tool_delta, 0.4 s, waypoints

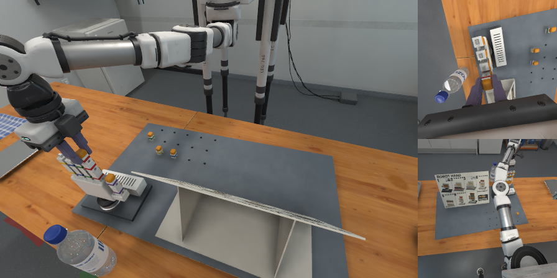R -329 318 299, -1 100 0, 28 0 96, 21. Base. Camera 591, -5 70 72, 100 8 0

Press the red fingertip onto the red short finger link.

R500500498500500500515 B500500500
